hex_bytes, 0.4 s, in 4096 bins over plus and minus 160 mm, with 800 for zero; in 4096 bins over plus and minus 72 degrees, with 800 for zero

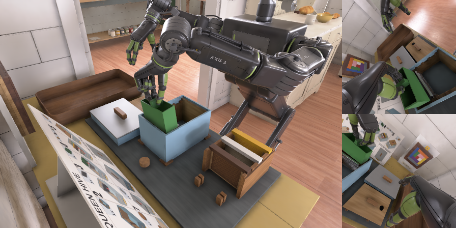R -105 310 831, 0 100 0, -75 0 -66, 96, tips 15 -12 123, 23 106 124, 6 106 125, -10 40 66, -21 39 60. L -46 337 559, 0 99 -12, 66 -9 -75, 8, tips 15 -35 124, 24 -58 125, 6 -58 125, -10 -43 56, -22 -42 51. Base. Camera 549, 0 57 82, 100 0 0

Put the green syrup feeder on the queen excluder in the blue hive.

7F880180280080080000080080080080080080080080080080080080080080080087A7A08D682778C800FFF800800800800800800800800800800800800800800800800800800
